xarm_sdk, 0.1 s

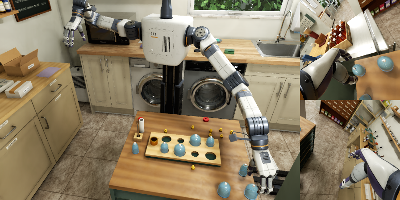R 378 -420 433, 0 0 -100, 100 0 0, 96, tips 15 -12 123, 21 106 124, 4 106 125, -13 107 122, -28 104 102. L 658 619 88, 0 0 -100, -83 -56 0, 66, tips 15 -7 124, 24 -87 126, 6 -87 125, -10 -40 66, -22 -40 59. Base. Camera 1286 469 818, -75 -36 -55, -42 91 -2
right.set_servo_cartesian([378.2, -419.7, 432.9, -180.0, 0.0, 90.0])
right.set_gripper_position(850)
right.move_thumb(15.0, -12.0, 123.1)
right.move_index(21.1, 105.7, 124.2)
right.move_middle(4.0, 106.2, 125.3)
right.move_ring(-12.5, 106.7, 121.6)
right.move_little(-28.1, 104.4, 102.2)
left.set_servo_cartesian([657.8, 618.6, 88.4, 179.9, 0.1, -56.0])
left.set_gripper_position(581)
left.move_thumb(15.2, -6.6, 124.4)
left.move_index(23.8, -87.2, 125.5)
left.move_middle(6.3, -87.4, 125.4)
left.move_ring(-10.1, -39.9, 66.3)
left.move_little(-21.8, -39.6, 59.3)
base.move(0.0, 0.0, 0.0)

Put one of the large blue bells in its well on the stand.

right.set_servo_cartesian([378.5, -419.7, 432.9, -180.0, 0.0, 90.0])
right.move_thumb(14.9, -11.9, 123.1)
left.set_servo_cartesian([658.1, 618.8, 88.1, 180.1, 0.2, -56.0])
left.set_gripper_position(583)
left.move_thumb(15.3, -6.8, 124.4)
left.move_index(23.8, -87.0, 125.5)
left.move_ring(-10.2, -39.8, 66.3)
left.move_little(-21.6, -39.6, 59.4)
base.move(-0.1, 0.1, 0.0)
